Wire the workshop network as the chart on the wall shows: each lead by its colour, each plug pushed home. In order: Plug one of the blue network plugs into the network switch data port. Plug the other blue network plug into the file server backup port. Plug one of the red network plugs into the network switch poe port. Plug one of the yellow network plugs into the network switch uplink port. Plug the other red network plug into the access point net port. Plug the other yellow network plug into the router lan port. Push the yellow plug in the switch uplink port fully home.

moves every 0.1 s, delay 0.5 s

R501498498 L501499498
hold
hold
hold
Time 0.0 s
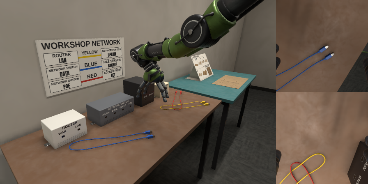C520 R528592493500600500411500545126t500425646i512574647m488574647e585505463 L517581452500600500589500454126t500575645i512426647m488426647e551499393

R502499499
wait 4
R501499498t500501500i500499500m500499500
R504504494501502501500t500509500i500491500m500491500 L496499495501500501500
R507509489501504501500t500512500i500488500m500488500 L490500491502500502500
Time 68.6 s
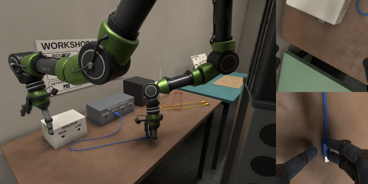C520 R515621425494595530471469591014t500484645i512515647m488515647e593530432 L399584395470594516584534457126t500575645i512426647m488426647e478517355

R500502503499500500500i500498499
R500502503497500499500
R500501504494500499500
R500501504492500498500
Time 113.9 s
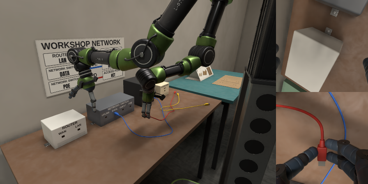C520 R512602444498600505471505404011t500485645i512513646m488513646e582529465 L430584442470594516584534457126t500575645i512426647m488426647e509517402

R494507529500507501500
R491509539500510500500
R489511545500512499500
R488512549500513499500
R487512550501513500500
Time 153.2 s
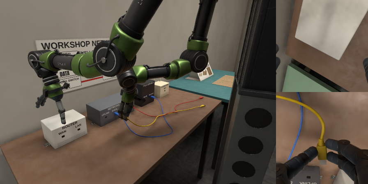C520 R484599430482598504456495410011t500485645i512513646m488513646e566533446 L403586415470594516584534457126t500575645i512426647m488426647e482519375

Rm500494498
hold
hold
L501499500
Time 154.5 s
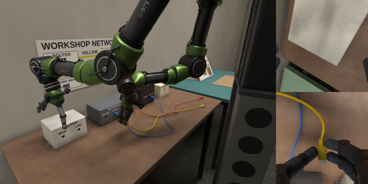C520 R481606434486599505451497413010t500486645i512513646m488513646e562537445 L403590415470594516584534457126t500575645i512426647m488426647e482524375

R478507524501507496500
R482503520501504498500
R485501516
R488499513500501500500
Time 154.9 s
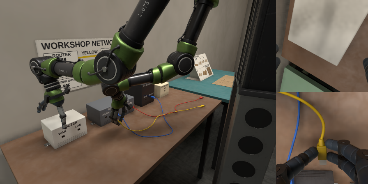C520 R471611442496600508439503421010t500486645i512513646m488513646e545533443 L403591415470594516584534457126t500575645i512426647m488426647e482524375

R491499509
R495499506
hold
hold
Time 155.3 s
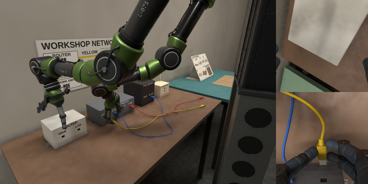C520 R464613450500600509434507425010t500486645i512513646m488513646e533527444 L403590415470594516584534457126t500575645i512426647m488426647e482524375

hold
hold
hold
R500499501
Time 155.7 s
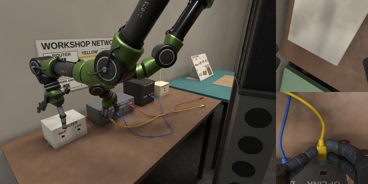C520 R462613452500600508434507425010t500486645i512513646m488513646e530526445 L403591415470594516584534457126t500575645i512426647m488426647e482524375

R498499503
R496499505501500501500
R495498506
R495498505
R496498504
hold
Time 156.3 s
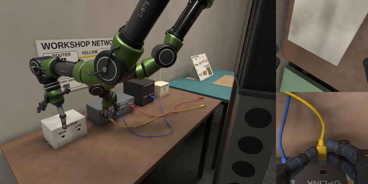C520 R461613453500600508434507425010t500486645i512513646m488513646e529525445 L403591415470594516584534457126t500575645i512426647m488426647e482524375

hold
hold
hold
hold
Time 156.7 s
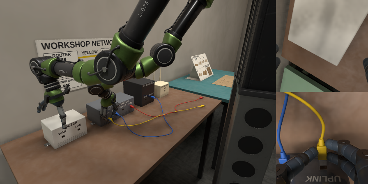C520 R459613454500600509434507425010t500486645i512513646m488513646e528524445 L403591415470594516584534457126t500575645i512426647m488426647e482524375

hold
hold
R502499501
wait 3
R501499500
R500499501
R498499502
hold
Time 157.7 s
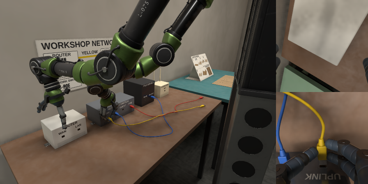C520 R460613455500600509434507425010t500486645i512513646m488513646e528524445 L403591415470594516584534457126t500575645i512426647m488426647e482524375

R498499502
R499499502
R498499503
R498499503
R498500503
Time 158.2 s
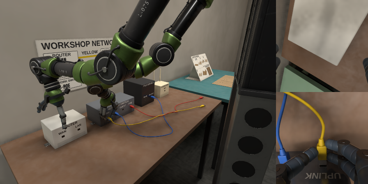C520 R459613455500600509434507425010t500486645i512513646m488513646e527524445 L403591415470594516584534457126t500575645i512426647m488426647e482524375

R498499503
R498499503
R498499503
hold
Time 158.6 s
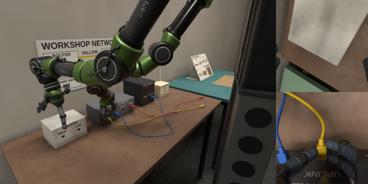C520 R458613456500600509434507425010t500486645i512513646m488513646e526523445 L403590415470594516584534457126t500575645i512426647m488426647e482524375

hold
hold
Rt500516493i500486494m500486494
R499499501t500525487i500479490m500479490
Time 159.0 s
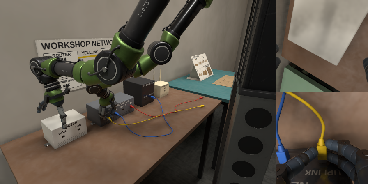C520 R458613456500600509434507425010t500486645i512513646m488513646e525522446 L403590415470594516584534457126t500575645i512426647m488426647e482524375

R499499502t500526486i500478489m500478489
R498499502
R497499503501500501500
R496499504
R495499505
R494499506
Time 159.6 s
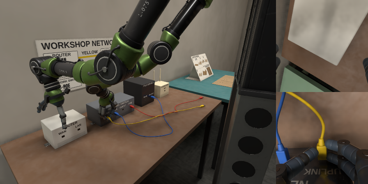C520 R457613456500600509434507425009t500487644i512513646m488512646e524522446 L403590415470594516584534457126t500575645i512426647m488426647e482524375

R494499506
R493499506
R493499506
R492499507t500526485i500479490m500479490
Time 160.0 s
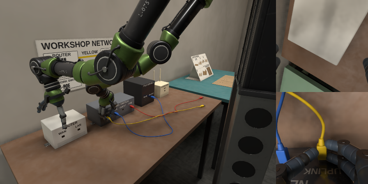C520 R457613457500600510434507425009t500487644i512513646m488512646e523521446 L403590415470594516584534457126t500575645i512426647m488426647e482524375

R492499508
R491499509
R490499509
hold
